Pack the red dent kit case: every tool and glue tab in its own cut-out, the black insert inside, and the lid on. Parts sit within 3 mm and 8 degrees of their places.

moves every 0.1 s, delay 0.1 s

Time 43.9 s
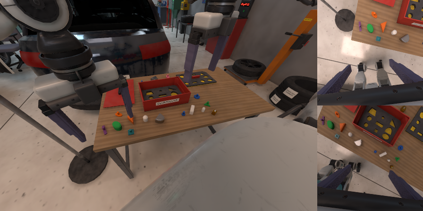C546 R535552336500600500581500559128e600505305 L460569292500600500581500559128e404511243 E464545

hold
R500497500 L500497500
R500491500e500491500 L500491500e500491500
R500486500e500486500 L500486500e500485500
R500488500e501486500 L500487500e500486500
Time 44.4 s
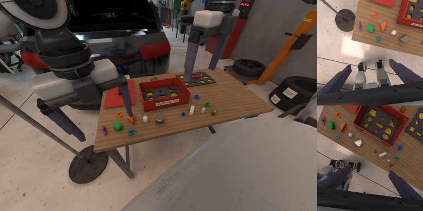C546 R535552336500600500581500559128e600506305 L460569292500600500581500559128e404512243 E464545

R500494500e500492500 L500494500
Re500498500
hold
hold
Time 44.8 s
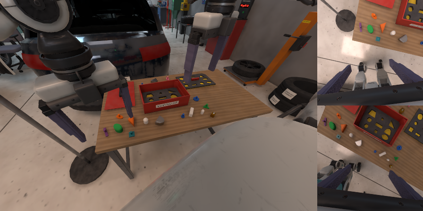C546 R535552336500600500581500559128e600505305 L460570292500600500581500559128e404511243 E464545

hold
E501500
E514501
E542504
E575508
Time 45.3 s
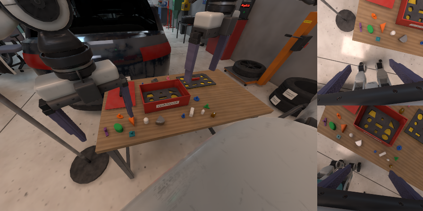C546 R536552335500600500582500558128e601505304 L460569293500600500582500557128e404511244 E465546

E602510
E614511
E607510
E581508
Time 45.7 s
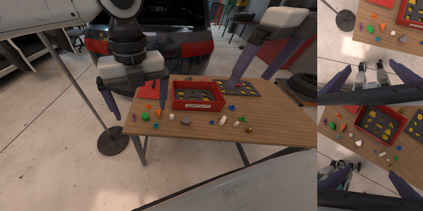C548 R574551313500600500597500523128e623504260 L488568302500600500597500523128e417510277 E487548

hold
hold
hold
hold
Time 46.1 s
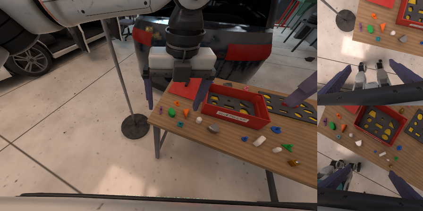C549 R595551289500600500600500496128e627503224 L509568302500600500600500496128e434509297 E502549

hold
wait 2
B498500498
B490500489
B478500475
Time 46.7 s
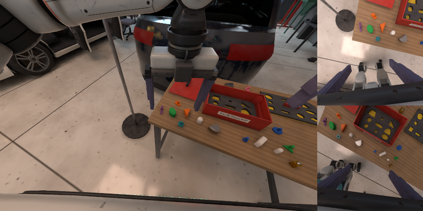C549 R595551288500600500600500495128e627503224 L509568302500600500600500495128e435509298 E503549

R501499496 L501499497 B465501461
B454502449
L501499498 B446503439
R500500499 B441504433
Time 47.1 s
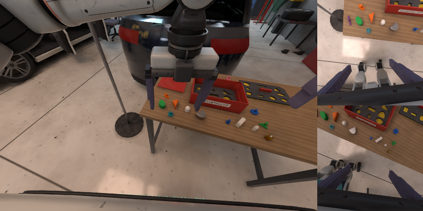C549 R595551288500600500600500495128e627503229 L509568301500600500600500495128e433509299 E503549

B438504430
R500499499 B438504431
B442504434
B448503441
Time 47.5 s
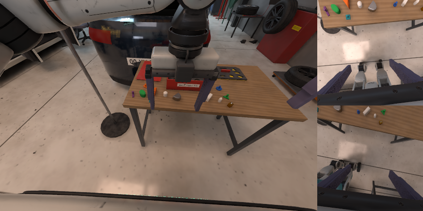C549 R595551288499600500600501495128e627504230 L509568302500600500600500495128e433509300 E503549

B457502451
R499501502 B468502463
B480501476
B492500490
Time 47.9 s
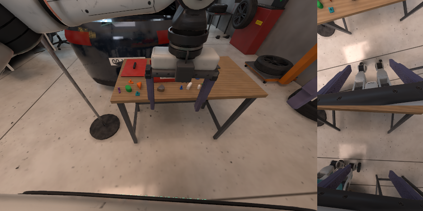C549 R595551288499600501600501495128e627504226 L509568302500600500600500495128e434509299 E503549

R499501503 L499501502 B499500498
B500500500
B498500498
B496500496
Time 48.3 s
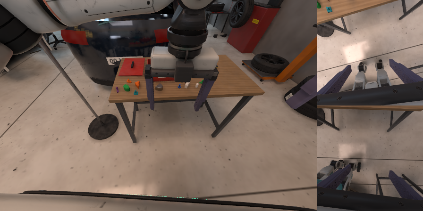C549 R595551288500600500600500495128e627503223 L509568302500600500600500495128e435509297 E503549

B495500495
B494499494
B494500493
B493500493
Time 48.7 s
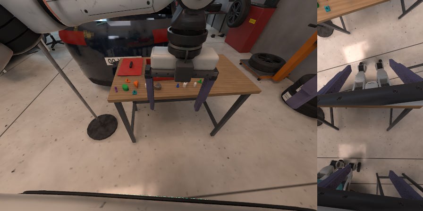C549 R595551288500600500600500495128e627503224 L509568302500600500600500495128e435509298 E503549

B493500492
B492500491
B492500490
B491500490
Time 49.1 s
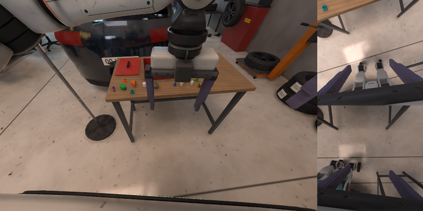C549 R595551288500600500600500495128e627503224 L509568302500600500600500495128e434509298 E503549

B490500490
B490500489
B490500488
B490500488
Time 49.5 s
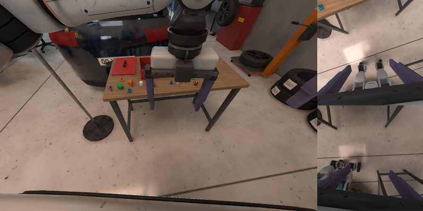C549 R595551288500600500600500495128e627503224 L509568302500600500600500495128e435509298 E503549

B490500488
B489500488
B489500488
B489501489
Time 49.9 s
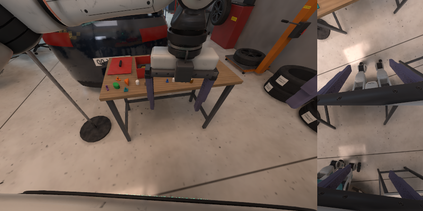C549 R595551288500600500600500495128e627503225 L509568302500600500600500495128e434509298 E503549

B490501489
B490500489
B490500489
B491500489
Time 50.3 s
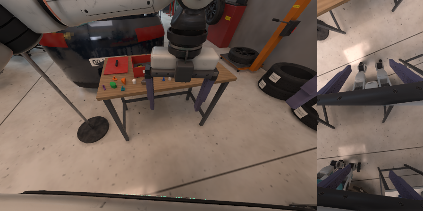C549 R595551288500600500600500495128e627503225 L509568302500600500600500495128e435509298 E503549

B492500490
B492500491
B492500491
B493500492
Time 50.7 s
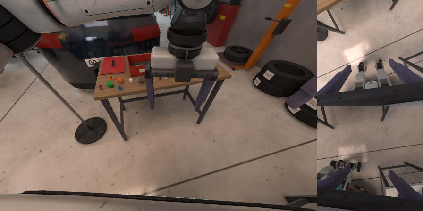C549 R595551288500600500600500495128e627503224 L509568302500600500600500495128e435509298 E503549

B494500493
B494500494
B495500494
B496500495
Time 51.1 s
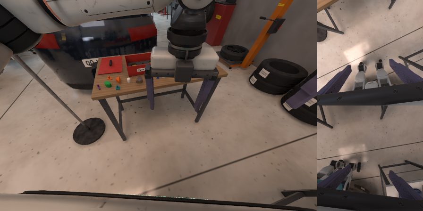C549 R595551288500600500600500495128e627503224 L509568302500600500600500495128e435509298 E503549

B497500497
B498500498
hold
hold
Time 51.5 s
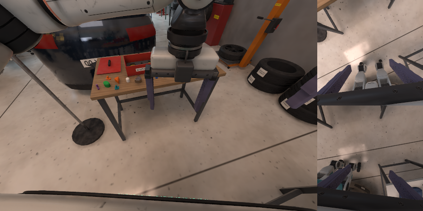C549 R595551288500600500600500495128e627503224 L509568302500600500600500495128e435509298 E503549

hold
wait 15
B502500498
B509500489
B520500476
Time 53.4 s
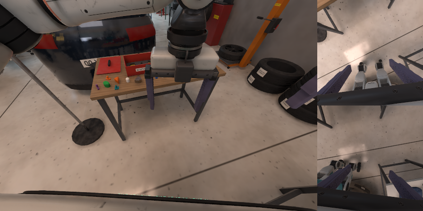C549 R595551288500600500600500495128e627503224 L509568302500600500600500495128e435509298 E503549

R501501501 B531499463
L501501502 B541498451
B549497441
B555497434
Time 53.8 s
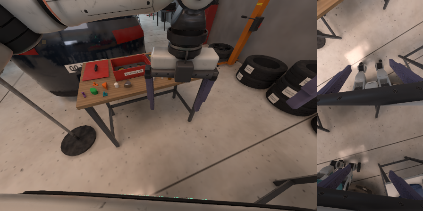C549 R595551288500600500600500495128e627504224 L509568302500600500600500495128e435509298 E503549

R501501500 B558496429
L501500500 B560496427
B561496426
L501500500 B559496429
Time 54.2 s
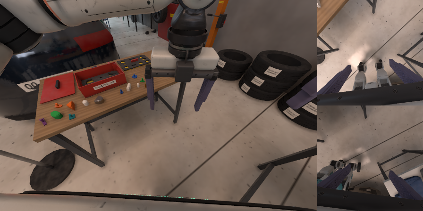C549 R595551288500600500600500495128e628504223 L510568301500600500600500495128e438509303 E503549

B555496434
B548497441
B541498449
R500499499 B532499460
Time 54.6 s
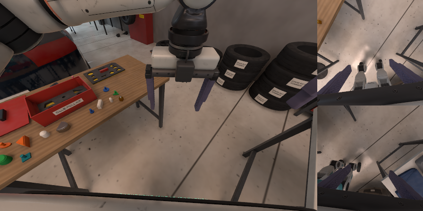C549 R595551288500600500600500495128e627504223 L510568301500600500600500495128e435509297 E503549

B522499473
R499499500 L499500499 B511500487
B505500500
L498499499 B509500511
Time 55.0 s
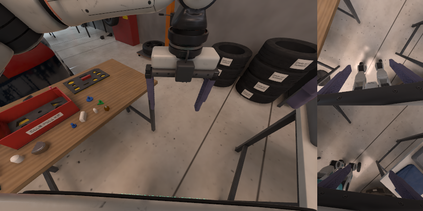C549 R595551288500600500600500495128e627503223 L509568301500600500600500495128e435509297 E503549

B519500521
B531501531
R499502504 B540502540
B548502548
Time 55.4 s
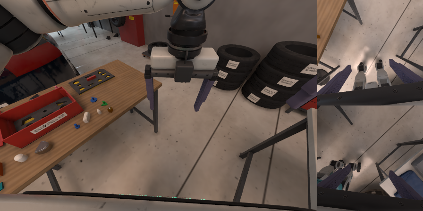C549 R595551289500600500600500495128e626503229 L509568302500600500600500495128e433509299 E503549

B554503555
B560503561
L499501501 B564504566
B566504568
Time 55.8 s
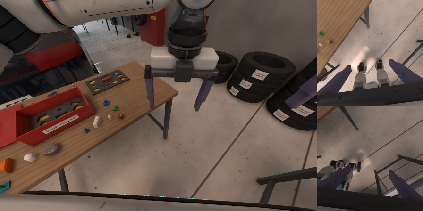C549 R595551289500600500600500495128e627503224 L509568302500600500600500495128e434509298 E503549

B567504569
R499499500 B566504569
B564505567
B561504563
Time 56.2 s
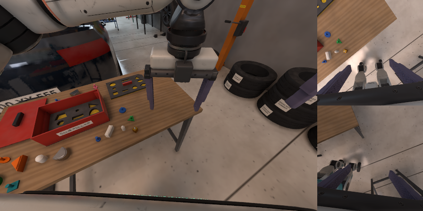C549 R595551289500600500600500495128e626503224 L509568302500600500600500495128e434509298 E503549

B556503558
B550502552
B542502544
B534501535
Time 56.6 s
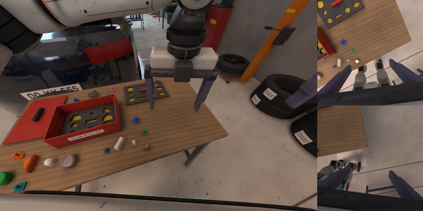C549 R595551289500600499600500495128e626503224 L509568302500600500600500495128e434509297 E503549

R500499498 B525501526
B515500516
R501500497 L501499498
hold
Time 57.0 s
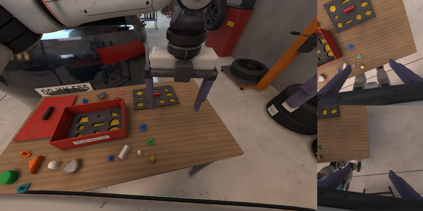C549 R595551289500600499600500495128e627503223 L509568301500600500600500495128e435509297 E503549

hold
hold
hold
hold
